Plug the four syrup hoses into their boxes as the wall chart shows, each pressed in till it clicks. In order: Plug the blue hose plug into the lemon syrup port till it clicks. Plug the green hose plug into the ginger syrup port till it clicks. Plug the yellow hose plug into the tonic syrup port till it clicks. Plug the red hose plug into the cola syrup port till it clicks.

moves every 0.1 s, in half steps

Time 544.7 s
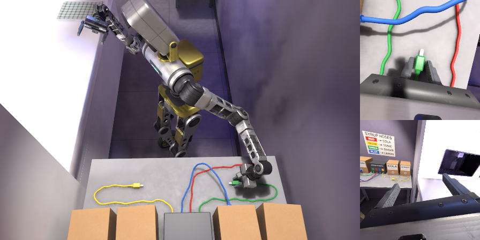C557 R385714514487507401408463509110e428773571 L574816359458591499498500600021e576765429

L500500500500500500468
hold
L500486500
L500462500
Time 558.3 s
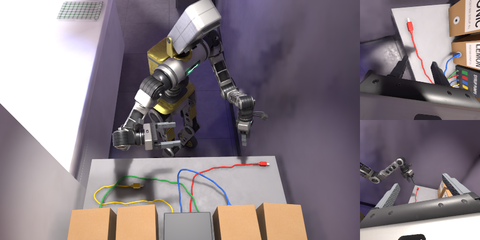C557 R503714375598507519520463409110e436773397 L588776401517588456457466416059e571774480

B498500573
B498500570
B499499568
B499499565
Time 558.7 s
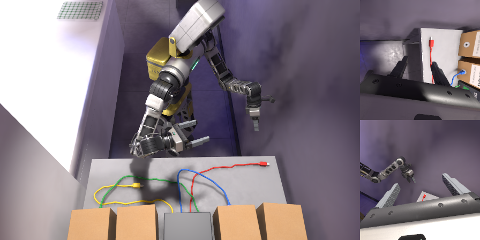C557 R527714379592507540539463416110e456773386 L604776423526588461476466409059e570774497

L500500498 B499500562
B499500558
B499500555
B499500551
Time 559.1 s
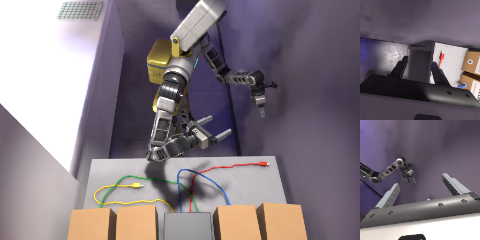C557 R545714387583507555554463424110e475773381 L613776444533588466493466406059e567774510

R498500500 B499500547
B499500543
B500500540
B500500536
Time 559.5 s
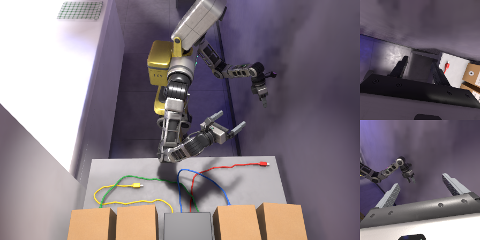C557 R558714394575507566563463432110e489773380 L618776460537588471505466406059e563774520

R500500498 B500500531
L500500498 B499500526
B499500522
B500500518
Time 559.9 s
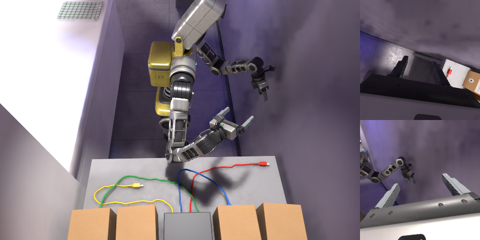C557 R565714400569507572569463437110e498773379 L620776470539588474513467407059e560773525

R498500500 L498500498 B500500514
B500500509
hold
L500500500
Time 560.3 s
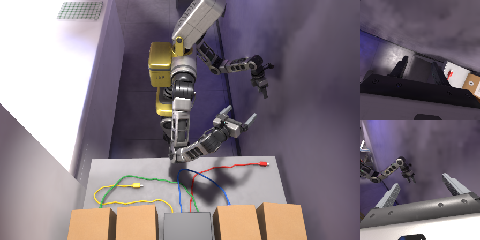C557 R568714402567507574570463439110e501773380 L620776474540588475516467407059e559773527

hold
hold
R488518493508500496460
R475534484516500493460
R463542478525500489460
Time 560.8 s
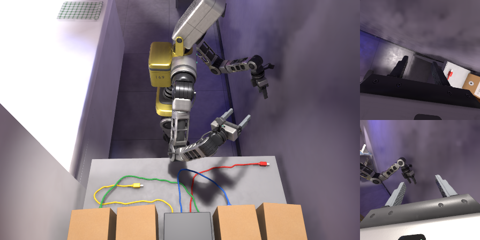C557 R565718400567501574569465437070e500778385 L620776474540588475516467407059e559773527

R455542475531502488480
R452538473533502486500
R452532473533502484500
R452526471533504482500
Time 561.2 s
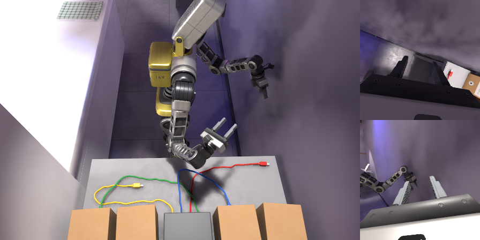C557 R555726394567476570565474429050e496789403 L620776474540588475516467407059e559773527

R452520471533506482500
R452516469533506482500
R452512467531508480500
R452508467531510478500
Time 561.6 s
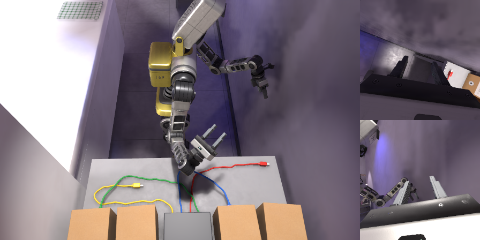C557 R544730388566451557558484420050e496794417 L620776474540588475516467407059e559773527

R452504467531510478500
R452500463529512478500
R452498459529514478500
R452496459529514478500
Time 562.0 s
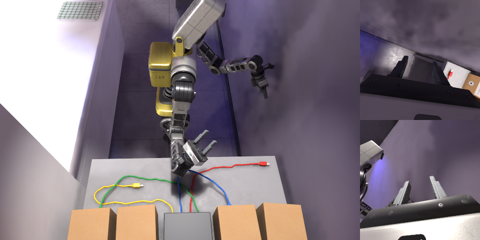C557 R534730380560429537548494412050e498796426 L620776474540588475516467407059e559773527

R453494457529514478500
R453492455527514478500
R453492453527514478500
R453490451529514480500
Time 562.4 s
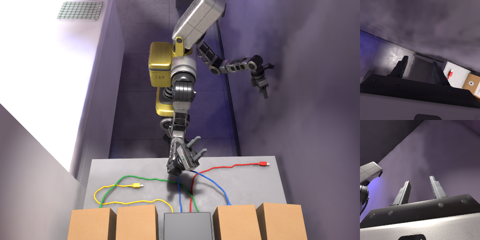C557 R523729370550414515538506408050e501796431 L620776474540588475516467407059e559773527

R453490449529514480500
R455490447529514478500
R457490445531514478500
R457490445531514480500
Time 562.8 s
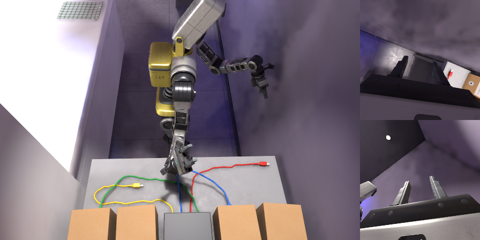C557 R514726358536407490531522407050e504796433 L620776474540588475516467407059e559773527

R459492443531514480500
R462494442531512480500
R465496444533512482500
R471498446533512484500
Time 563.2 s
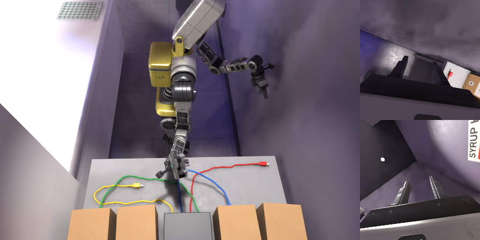C557 R505725346521409465527540412050e508796433 L620776473540588475516467407059e559773527

R475500446535514486500
R477502447535514486500
R477506450535514486500
R479508455535514488500
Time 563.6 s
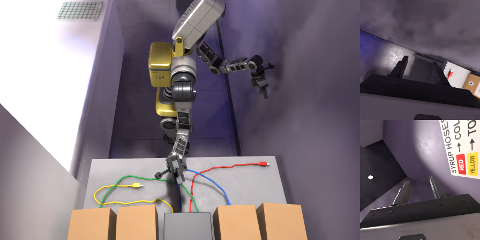C557 R500725336509417444524556421050e510796433 L620776474540588475516467407059e559773527

R476510460535514488500
R474512464535516488500
R472516470535516490500
R467518476535514490500
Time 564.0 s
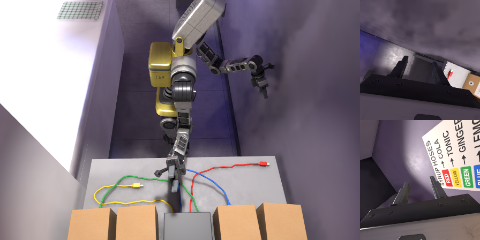C557 R495728327493437423521575437050e509796432 L620776474540588475516467407059e559773527

R463522480535514488500
R459524485535514488500
R457528489535512488500
R454532491537510488500
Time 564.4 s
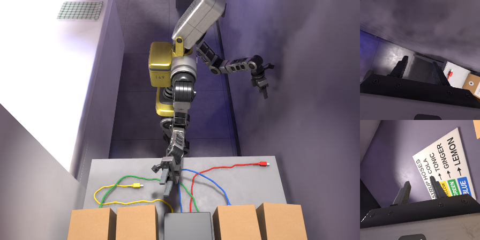C557 R487732323482457412522586454050e500796432 L620776474540588475516467407059e559773527

R454536493537506488500
R456538495537502488500
R458538497539498490500
R464538500539496492500
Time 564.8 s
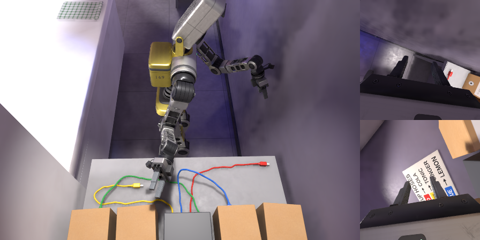C557 R476741322477488403529594481050e482793431 L620776474540588475516467407059e559773527

R468538500538494494500
R474538502538490496500
R478536507538488498500
R481536511538488500500
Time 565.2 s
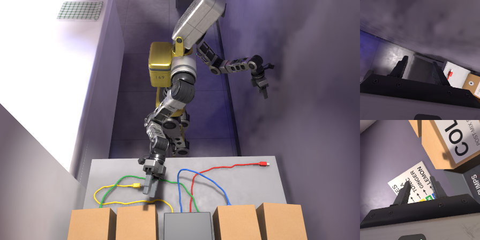C557 R471749323483516403532594510050e464784432 L620776474540588475516467407059e559773527

R483536513536488500500e442458502
R483538515536488500500e450458503
R483538519538488500500
R482538525538486500500
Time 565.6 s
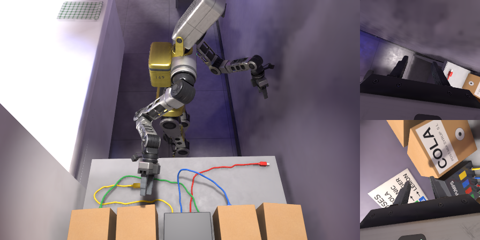C557 R467757326492542410529588538050e452774432 L620776474540588475516467407059e559773527

R482540527536486498500
R482544529536486498500e484482505
R480546533536484496500e494492502
R480552535535484492500e489488509
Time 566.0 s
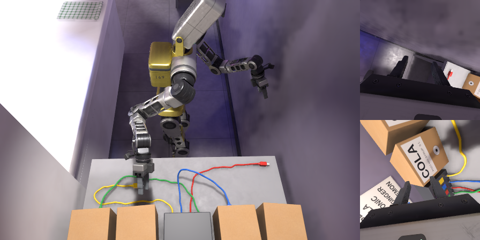C557 R463767333502565424525573564050e447769434 L620776473540588475516467407059e559773527

R474556536535484492500e493492510
R470560538533482490500e504504504
R472566538533482488500e504502506
R469572540531482486500e495494510
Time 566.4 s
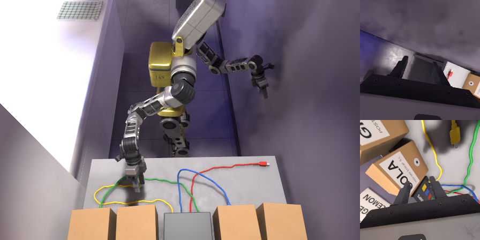C557 R457780341516581444520553582050e447768436 L620776473540588475516467407059e559773527

R465572542531480486500e492490507
R463572542529478486500
R465570540527476488500
R470564538523476489500
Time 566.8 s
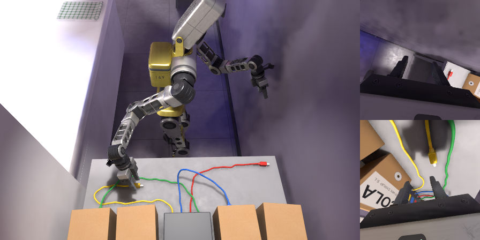C557 R449795350533588466510532594050e445766437 L620776474540588475516467407059e559774527

R474550534521478489500
R480536525516482493500
R485522517510488497500
R493512510506494498500
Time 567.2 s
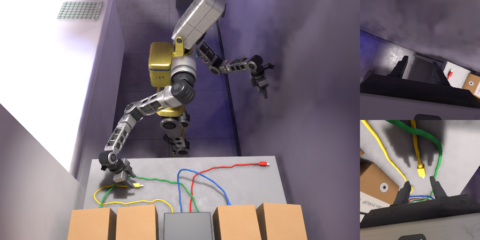C557 R445804356542589482498521598050e444764434 L620776473540588475516467407059e559774527

R498504504
hold
hold
hold
R500510498508500500494
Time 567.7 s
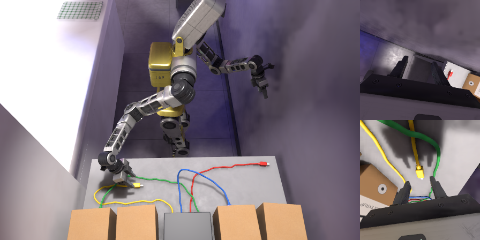C557 R444805356542589484498519598050e443764433 L620776474540588475516467407059e559774527

R500520494516498501500
R502528494522498501500
R504530496524500501500
R508532496518500501500
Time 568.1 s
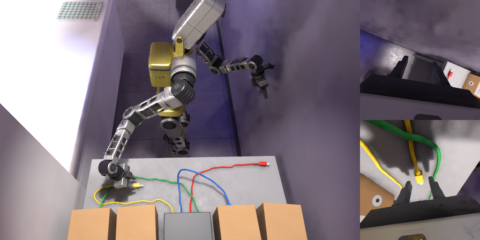C557 R445811355542591499497503600044e443762426 L620776474540588475516467407059e559774527

R510532497510500501500
R510528499504500500500
R508522500502500500500
R506512500
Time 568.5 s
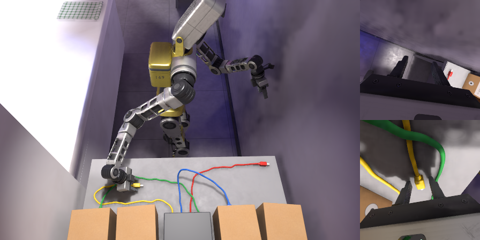C557 R447816355542591502497500600044e444764423 L620776474540588475516467407059e559774527

hold
R500502500
hold
hold
hold
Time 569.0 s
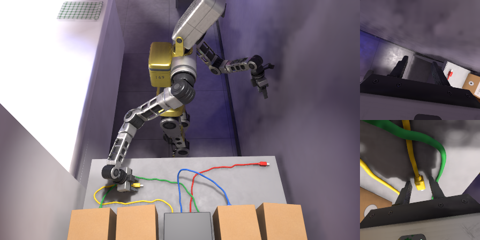C557 R447817355542591502497500600044e445764423 L620776474540588475516467407059e559774527

R500500500500500500460
R500500500500500500460
R500500500500500500471
hold
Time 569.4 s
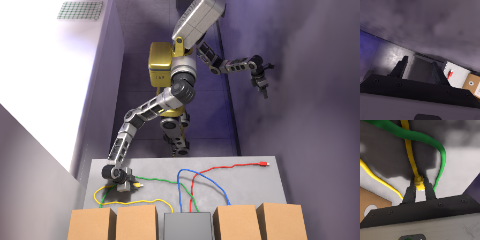C557 R447817355542591502497500600021e445764423 L620776474540588475516467407059e559774527

R502484500
R502460500
R510436501496506502500
R526422500490516505500e496500534
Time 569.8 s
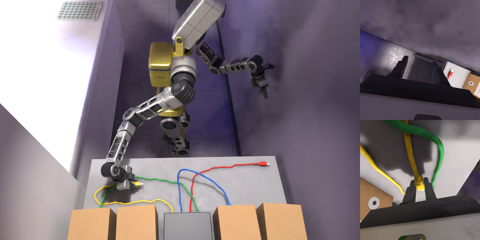C557 R448809355541591500498501600021e443762425 L620776473540588475516467407059e559774527

R552422497486524507500
R576432497486528507500
R592446496488530503500
R603458494490528501500
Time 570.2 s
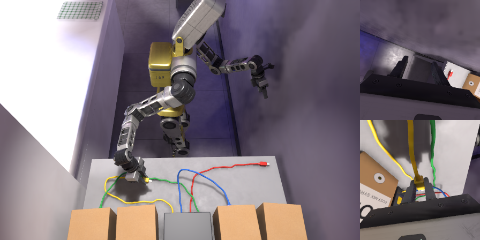C557 R463794354534592483518512598021e445766432 L620776474540588475516467407059e559774527

R609468495490528499500e528534498
R611476495492528496500
R611480495494528494500
R611484495496528494500
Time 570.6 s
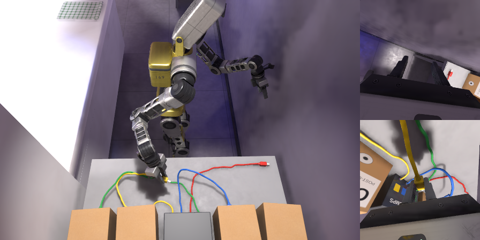C557 R487788353531590470538517591021e451773430 L620776474540588475516467407059e559773527

R613486495498528492500e541536456
R613488493499528490500e545534449
R613490493501528488500e532514440
R611494493503528488500e534510434
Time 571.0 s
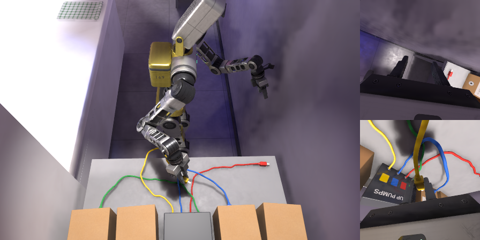C557 R511786352530588463558514580021e459778419 L620776474540588475516467407059e559773527

R611496493505528488500
R613496493505528486500e557512425
R613498493505530486500e555500423
R611500493507530486500
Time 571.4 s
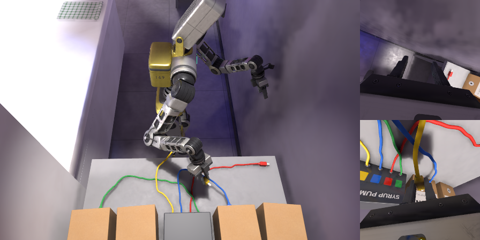C557 R536785350529587459575506566021e470780403 L620776474540588475516467407059e559774527

R611502493507528486500
R613504493509528487500
R613506491509528489500
R611508489509528489500
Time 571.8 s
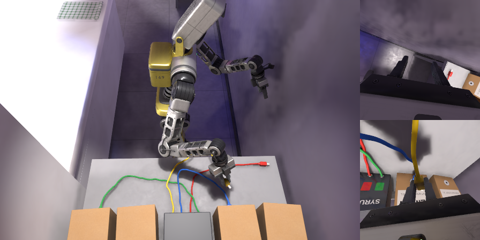C557 R560786348528587458587495548021e491782392 L620776474540588475516467407059e559774527

R609510489509528487500
R609514489509528487500
R611518487509528489500
R609522485509528491500
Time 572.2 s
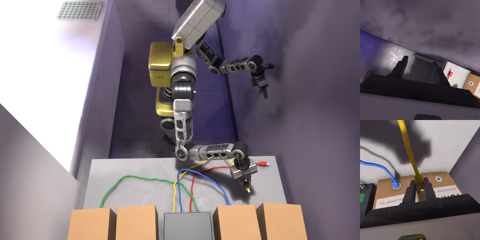C557 R584789345526587458595486528021e512781388 L620776474540588475516467407059e559774527

R607528483509530491500
R603536480509530491500
R592546476506526492500
R572556472504524492500
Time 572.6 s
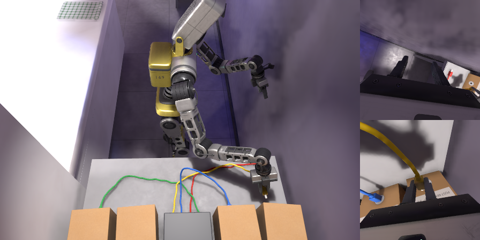C557 R605796340521588458598480506021e533776390 L620776474540588475516467407059e559774527

R548556473504520494500
R524548475504512496500
R507534484502506496500
R502516494
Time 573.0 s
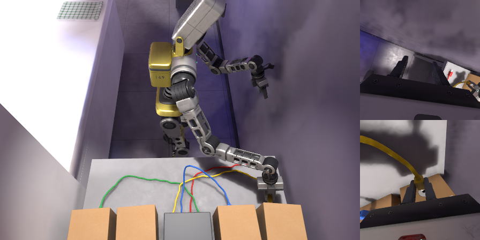C557 R611806335519589457597477495021e539774392 L620776474540588475516467407059e559774527

hold
R500500500
hold
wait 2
R501500486500502500500
